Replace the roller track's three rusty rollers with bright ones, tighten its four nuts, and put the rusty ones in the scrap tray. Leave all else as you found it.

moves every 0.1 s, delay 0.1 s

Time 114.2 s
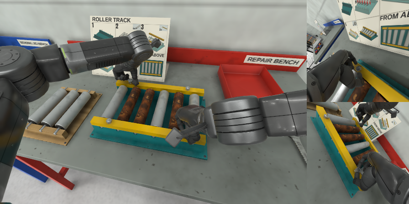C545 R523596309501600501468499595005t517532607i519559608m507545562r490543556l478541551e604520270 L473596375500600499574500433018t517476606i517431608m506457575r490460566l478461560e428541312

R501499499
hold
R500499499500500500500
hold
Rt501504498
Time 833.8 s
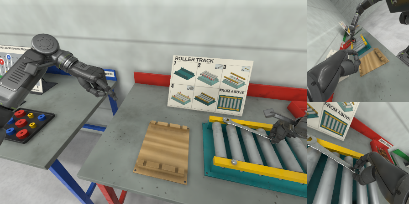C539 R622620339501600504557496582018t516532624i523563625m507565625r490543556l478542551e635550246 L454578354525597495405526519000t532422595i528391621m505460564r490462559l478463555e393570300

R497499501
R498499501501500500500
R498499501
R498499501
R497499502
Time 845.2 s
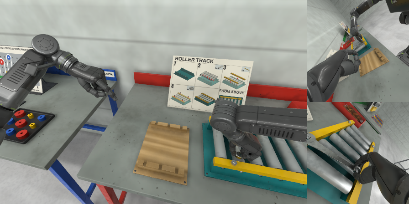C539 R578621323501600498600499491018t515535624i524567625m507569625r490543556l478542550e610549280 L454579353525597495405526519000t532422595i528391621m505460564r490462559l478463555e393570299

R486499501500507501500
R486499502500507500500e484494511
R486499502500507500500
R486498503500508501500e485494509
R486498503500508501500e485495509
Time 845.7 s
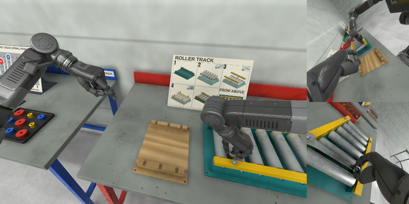C539 R573620324501600498598499479018t515535624i524567625m507569625r490543556l478542550e603546285 L454578353525597495405526519000t532422595i528391621m505460564r490462559l478463555e393569299

R486498503500507501500e484493509
R486499503501507501500t504522491m499483493
R486498504501507501500e484495508
R485498504500507501500
R486498505500507501500e483496508
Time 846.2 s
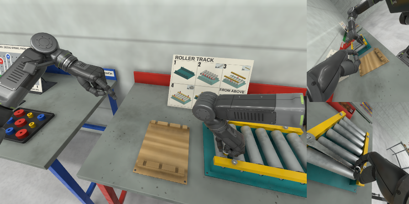C539 R567620326500600498594499465018t515536624i524567625m507569625r490543556l478542550e596543289 L454578353525597495405526519000t532422595i528391621m505460564r490462559l478463555e393569299

R486500505501507501500
R486498505501508501500e484496507
R486498505501508501500
R486498506501507501500e483497507
R486498506500507501500
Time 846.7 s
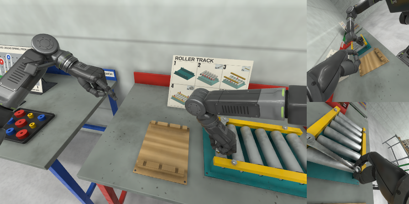C539 R562620329500600498588499453018t515536624i524567625m508569625r490543556l478542550e589542292 L454578353525597495405526519000t532422595i528391621m505460564r490462559l478463555e393570299

R486498506500507501500e479491506
R487499507501507501500e475484505
R487498507501507501500e476488505
R487497507501508501500e479494505
R488498508501508501500e480497505
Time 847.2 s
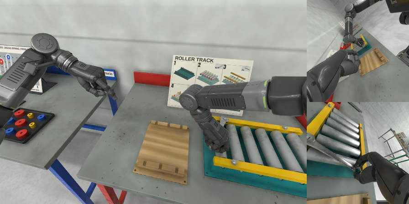C539 R557621332500600497582499442018t515536623i525567625m508570625r490543556l478542550e579538295 L454578353525597496405526519000t532422595i528391621m505460564r490462559l478463555e393570299

R488498509501507501500e481498504
R487498509501507501500
R487498510501507501500t505519492i497484495m498480492e482503504
R488498510501508501500
R488498510501507501500e482503503
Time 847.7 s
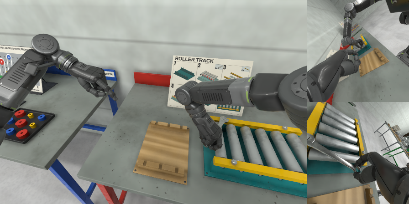C539 R553621336500600497574499433018t515537623i525568625m508571626r490543556l478542550e571538297 L454578354525597495405526519000t532422595i528391621m505460564r490462559l478463555e393570299

R491499507
hold
R496497502502501501500
hold
hold
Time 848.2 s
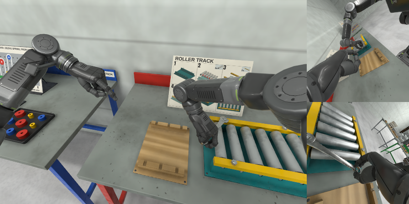C539 R551621338499600497569498428018t515537623i524568625m507571625r490543556l478542550e567539298 L454578354525597495405526519000t532422595i528391621m505460564r490462559l478463555e394570299

hold
hold
R494498504501502501500
R491498507501504501500e490505502
R490498509501506501500
R490498509501506501500e486506502
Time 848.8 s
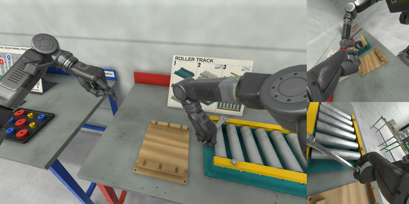C539 R550620340499600498566499425018t515537623i524568625m507571625r490543556l478542550e565539298 L454578353525597495405526519000t532422595i528391621m505460564r490462559l478463555e393569299

R491497508501506501500
R491498508501505501500
R491499509501505501500
R491498509502506501500e486509503
R492498509502506501500
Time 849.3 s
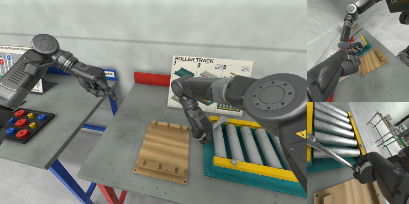C539 R547621343499600497560498420018t515537623i524568625m507571625r490543556l478542550e560544299 L454578354525597495405526519000t532422595i528391621m505460564r490462559l478463555e393570300

R492497510501506501500
R492498510501505501500
R492498510502505501500
R494498507
hold
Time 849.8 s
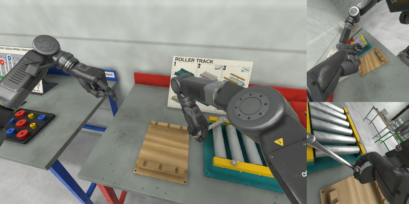C539 R545621347498600498551499414018t515537623i524568625m507571625r490543556l478542550e555550300 L454579354525597495405526519000t532422595i528391621m505460564r490462559l478463555e394570300

R497498502501501501500t505518493
hold
hold
hold
hold
R498498500502499501500
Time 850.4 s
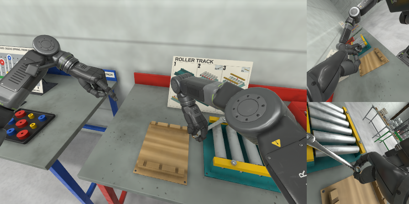C539 R545621347498600498551499414018t515537623i524568625m507571625r490543556l478542550e554551300 L454579354525597495405526519000t532422595i528391621m505460564r490462559l478463555e394570300

R499498498501497500500
R501498496501496500500
R502499495501496501500
R502498494501497501500
R502498494501497500500t504521492m499483493
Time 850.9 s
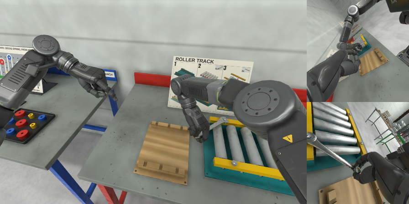C539 R546621346499600498556499417018t516535624i524566625m507568625r490543556l478542550e557547299 L454579354525597495405526519000t532422595i528391621m505460564r490462559l478463555e394570299

R502498495500498500500t504523491i498487496m499485493
R501498497
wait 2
R500499498
R498499497
R496498497
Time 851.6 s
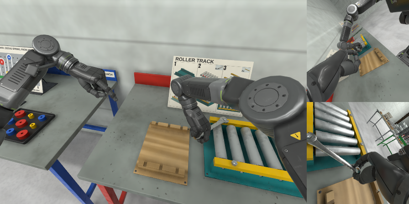C539 R547621344498600499558500419018t516533624i524565625m507567625r490543556l478542550e559545299 L454579354525597495405526519000t532422595i528391621m505460564r490462559l478463555e394570299

R494498497e491498500
R494499497
R493499496
R492497495t502524490i497488496e493498499
R501499498500500500500
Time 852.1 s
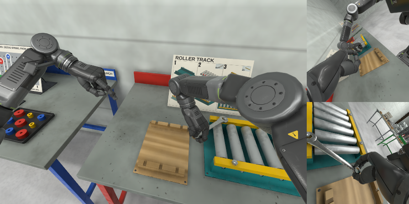C539 R544620344499600499558500419018t517533624i525565625m507567624r490543556l478542550e557543298 L454578353525597495405526519000t532422595i528391621m505460564r490462559l478463555e394569299

R502499498
hold
hold
hold
hold
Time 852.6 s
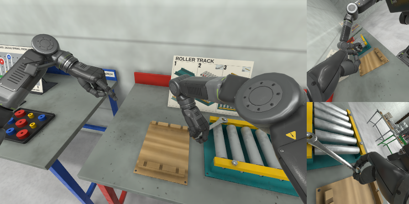C539 R545621344499600499558500419018t516533624i524565625m506567624r490543556l478542550e557543299 L454579353525597495405526519000t532422595i528391621m505460564r490462559l478463555e394570299

R500498498500501501500
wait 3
Rt502524491
hold
hold
R501499497
hold
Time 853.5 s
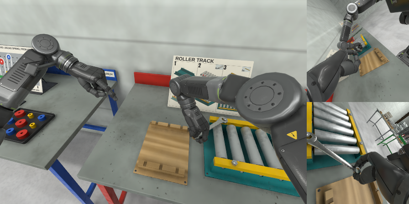C539 R545621344498600499558500419018t515533624i523565625m506567624r490543556l478542550e557543299 L454578353525597495405526519000t532422595i528391621m505460564r490462559l478463555e394570299

R501498497500501500500
R500498497
R499499497500501500500
R497499497
R496499497e493499500
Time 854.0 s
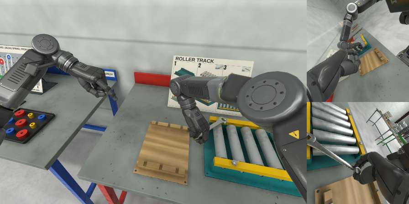C539 R545621343498600499557500418018t515533624i523564625m506567624r490543556l478542550e558542299 L454579353525597495405526519000t532422595i528391621m505460564r490462559l478463555e394570299

R497498497
R497498497
R497498497e494498499
R497499497
R497499497
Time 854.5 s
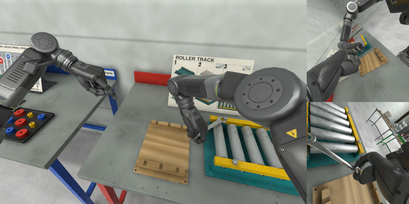C539 R542620342498600499557500418018t515533624i523564624m506566624r490543556l478542550e555540298 L454578353525597495405526519000t532422595i528391621m505460564r490462559l478463555e394570299

R497500497i499490497m500487495
R497499498e493500500
hold
hold
hold
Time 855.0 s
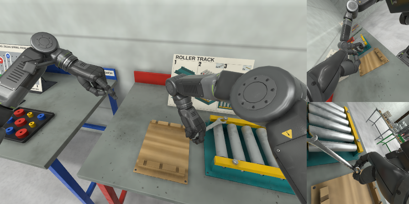C539 R541619341498600499557500418018t516533624i524565625m507566624r490543556l478542550e553539298 L454577353525597495405526519000t532422595i528391621m505460564r490462559l478463555e394569299

R501499498
R501499497 Le500495498
R500499491500497501500t501525490
R500498484499494501500
R502500480499493501500
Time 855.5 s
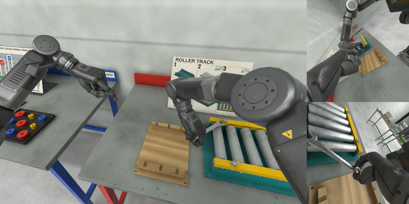C539 R541622340497600499559500419018t515533624i524564625m507566624r490543556l478542550e553539298 L454579354525597495405526519000t532422595i528391621m505460564r490462559l478463555e394570299

R504497481500493501500
R505497482499492501500
R506497482499491501500e512487496
R509496482499490501500e517490497
R511496482498489502500e521492496
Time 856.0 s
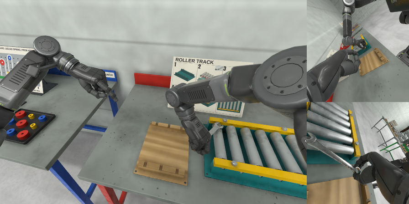C539 R543621331496600497571500429018t515533624i524564625m507567624r490543556l478542550e559530296 L454580354525597495405526519000t532422595i528391621m505460564r490462559l478463555e394570299

R512496482498488502500e523494496
R514495483498488502500e525495496
R516494484498487501500e525496495
R517495484497486501500e526499494
R518496485498486501500e527501494
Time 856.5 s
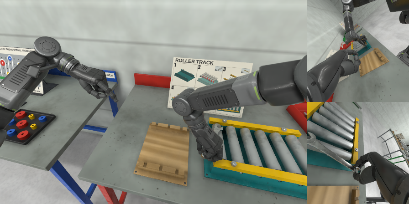C538 R550620323495600492585500447018t515533624i524564625m507567624r490543556l478542550e572526294 L454580354525597495405526519000t532422595i528391621m505460564r490462559l478463555e394570299

R519496487499486501500e528501493
R519497487499486501500e527503493
R519498488498486500500e527506493
R520497490499486500500e526506492
R521499491499486500500
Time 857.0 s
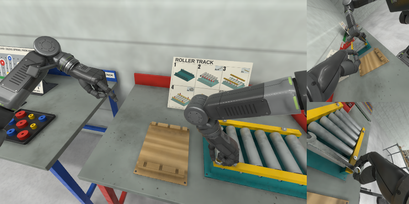C538 R559618317496599488595500470018t515533624i524564625m507567624r490543556l478542550e586528290 L454580354525597495405526519000t532422595i528391621m505460564r490462559l478463555e394570299

R523499492499486500500
R524497493499485500500
R523498494500485500500
R522499495500486500500e521501487
R523500497500486500500e526508486
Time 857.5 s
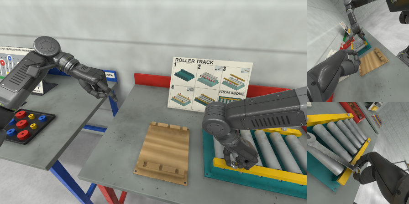C538 R569618313499599486600501494018t515533624i524564625m507567624r490543556l478542550e597526284 L454580354525597495405526519000t532422595i528391621m505460564r490462559l478463555e394570299

R523500498500486500500e529512484
R523500499501485500500e528512483
R523502498502485500500e529514481
R522500499502486500500e528512479
R522502500502486500500
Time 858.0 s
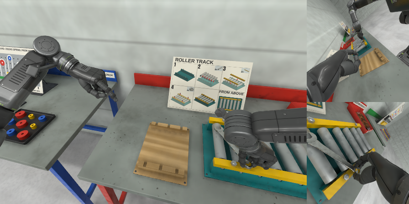C539 R581618313502599488598501520018t515533624i524565625m507567624r490543556l478542550e612531275 L454579354525597495405526519000t532422595i528391621m505460564r490462559l478463555e394570299

R521502502502487500500e522510479
R520501503502487500500e523512477
R519502503502487501500e521517477
R519502504502488501500e521516476
R518502505502488501500
